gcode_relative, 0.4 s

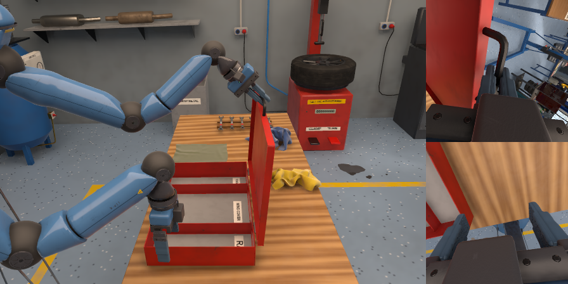R 528 47 229, 0 0 -100, 0 -100 0, 94. L 776 452 467, 72 5 -70, 70 5 72, 10. Base. Camera 737 -565 834, -12 88 -45, 99 11 -4

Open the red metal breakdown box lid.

T2 G91 G1 X26.5 Y2.4 Z-3.3 A0.0 B0.0 C0.0 S7.6
